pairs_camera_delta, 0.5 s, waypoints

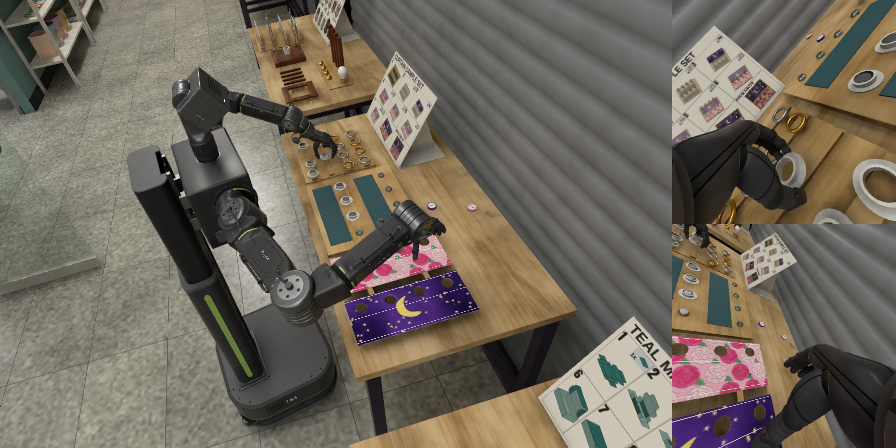R 224 50 1152, 13 70 70, 52 -65 56, 81, tips 13 -10 103, 18 89 104, 3 89 105, -11 90 102, -24 88 86. L -39 -269 1763, 15 70 70, -99 12 10, 42, tips 13 -10 105, 20 -64 106, 5 -64 106, -8 -34 54, -18 -34 49. Base. Camera 1065, -13 -71 -70

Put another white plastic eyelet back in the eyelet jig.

R: position x=+0 y=+0 z=+0 | L: position x=+31 y=+73 z=-84 rotation rx=+0.1 ry=+2.8 rz=+2.7 grip=-4 thumb thumb_x=+0 thumb_y=-3 thumb_z=+0 index index_x=+0 index_y=+1 index_z=+0 middle middle_x=+0 middle_y=+2 middle_z=+0 ring ring_x=+0 ring_y=+1 ring_z=+1 little little_x=+0 little_y=+1 little_z=+1
